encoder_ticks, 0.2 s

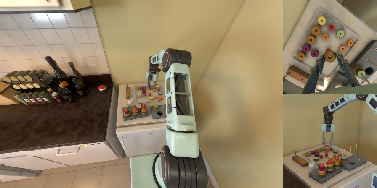R joints 11 54 11 68 -11 58 41, 659 -48 108, 1 0 -100, -64 -77 -1, 44. Torso joints 431. Base. Camera 0 126 719, 69 -8 -72, -12 -99 0
2169,2665,2178,2817,1925,2713,2516,44,431,0,0,2048

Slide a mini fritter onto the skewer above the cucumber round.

2203,2561,2197,2963,1921,2681,2516,38,430,0,0,2048
